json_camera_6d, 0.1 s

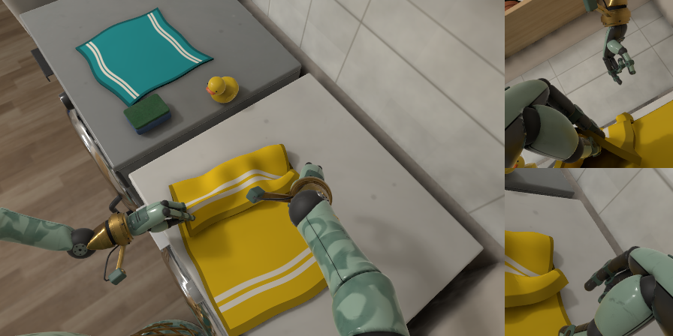R 89 45 651, -13 40 91, 48 -78 41, 29, tips 12 10 104, 13 68 105, 5 37 62. L -127 101 681, 75 12 64, -52 71 47, 0, tips 4 -34 104, 15 -40 105, 5 -38 53. Camera 710, 6 -44 -90
{"right": {"position": [0.089, 0.045, 0.651], "rotation": [-0.868, -0.489, 0.087, 0.479, -0.778, 0.407], "gripper": 0.029, "thumb": [0.012, 0.010, 0.104], "index": [0.013, 0.068, 0.105], "middle": [0.005, 0.037, 0.062]}, "left": {"position": [-0.127, 0.101, 0.681], "rotation": [0.401, 0.691, -0.602, -0.519, 0.712, 0.472], "gripper": 0.000, "thumb": [0.004, -0.034, 0.104], "index": [0.015, -0.040, 0.105], "middle": [0.005, -0.038, 0.053]}}

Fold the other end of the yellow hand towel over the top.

{"right": {"position": [0.089, 0.045, 0.651], "rotation": [-0.868, -0.488, 0.088, 0.479, -0.778, 0.407], "gripper": 0.029, "thumb": [0.012, 0.010, 0.104], "index": [0.013, 0.068, 0.105], "middle": [0.005, 0.037, 0.062]}, "left": {"position": [-0.128, 0.111, 0.679], "rotation": [0.395, 0.718, -0.574, -0.534, 0.687, 0.493], "gripper": 0.000, "thumb": [0.015, -0.055, 0.095], "index": [0.019, -0.020, 0.094], "middle": [0.005, -0.038, 0.053]}}
